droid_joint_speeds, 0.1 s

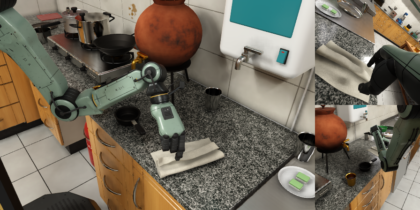R joints 43 18 102 -34 -100 53, 407 -447 57, 0 0 -100, -31 -95 0, 41, tips 19 15 148, 19 97 150, 8 52 90, -14 48 79. Torso joints 663. Camera -60 -937 679, 53 65 -55, 77 -63 0

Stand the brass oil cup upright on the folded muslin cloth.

[0.02, -0.03, -0.12, 0.02, 0.13, 0.07, 0.65, 0.000, 0.000, 0.000, 0.000, 0.000, 0.000, 0.000, 0.000, 0.000, 0.000, 0.000, 0.000, 0.000]
